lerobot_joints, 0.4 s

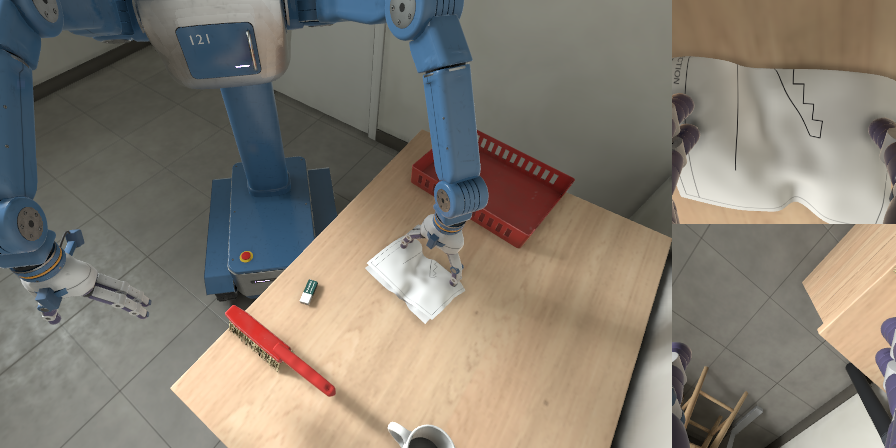R joints 123 0 64 0 -57 -90, 671 -225 198, 2 0 -100, 0 100 0, 126, tips 0 -75 146, 12 74 147, -12 74 147. L joints 115 27 75 -15 -41 -158, 564 413 52, -5 -4 -100, 82 57 -6, 121, tips 0 69 146, 12 -69 147, -12 -68 147. Torso joints 590. Camera 996 153 799, -60 6 -80, 13 99 -2
{"right_j1.pos": 123.1, "right_j2.pos": 0.0, "right_j3.pos": 64.0, "right_j4.pos": 0.1, "right_j5.pos": -56.6, "right_j6.pos": -90.1, "right_grip.pos": 100, "right_thumb_x.pos": 0.0, "right_thumb_y.pos": -74.9, "right_thumb_z.pos": 145.6, "right_index_x.pos": 11.5, "right_index_y.pos": 73.6, "right_index_z.pos": 146.7, "right_middle_x.pos": -11.5, "right_middle_y.pos": 73.6, "right_middle_z.pos": 146.7, "left_j1.pos": 115.2, "left_j2.pos": 27.2, "left_j3.pos": 75.4, "left_j4.pos": -15.2, "left_j5.pos": -40.8, "left_j6.pos": -158.0, "left_grip.pos": 96, "left_thumb_x.pos": 0.0, "left_thumb_y.pos": 69.1, "left_thumb_z.pos": 145.7, "left_index_x.pos": 11.5, "left_index_y.pos": -69.1, "left_index_z.pos": 147.0, "left_middle_x.pos": -11.5, "left_middle_y.pos": -68.4, "left_middle_z.pos": 146.9, "t1.pos": 589.7}

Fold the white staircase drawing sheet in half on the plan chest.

{"right_j1.pos": 123.1, "right_j2.pos": 0.0, "right_j3.pos": 63.9, "right_j4.pos": 0.1, "right_j5.pos": -56.7, "right_j6.pos": -90.1, "right_grip.pos": 100, "right_thumb_x.pos": 0.0, "right_thumb_y.pos": -74.9, "right_thumb_z.pos": 145.6, "right_index_x.pos": 11.5, "right_index_y.pos": 73.6, "right_index_z.pos": 146.8, "right_middle_x.pos": -11.5, "right_middle_y.pos": 73.6, "right_middle_z.pos": 146.8, "left_j1.pos": 112.3, "left_j2.pos": 26.0, "left_j3.pos": 74.4, "left_j4.pos": -13.6, "left_j5.pos": -38.4, "left_j6.pos": -158.6, "left_grip.pos": 80, "left_thumb_x.pos": 0.0, "left_thumb_y.pos": 56.2, "left_thumb_z.pos": 148.6, "left_index_x.pos": 11.5, "left_index_y.pos": -57.9, "left_index_z.pos": 149.5, "left_middle_x.pos": -11.5, "left_middle_y.pos": -57.8, "left_middle_z.pos": 149.3, "t1.pos": 589.7}
